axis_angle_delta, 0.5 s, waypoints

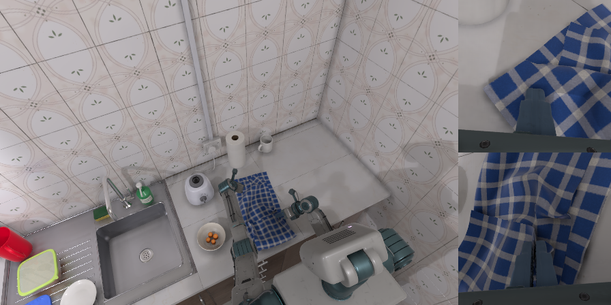R 498 -126 908, 36 55 -75, 24 -83 -50, 3. L 783 -34 878, 37 -51 -78, -81 -59 0, 0. Camera -10 277 2236, 60 -20 -77, -41 -91 -8

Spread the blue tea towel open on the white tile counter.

right position: 0.1 0.0 0.0; rotation: -0.64 0.59 -0.50 0.1; gripper: 0.2
left position: -0.6 1.6 -0.3; rotation: 0.41 0.91 0.08 0.1
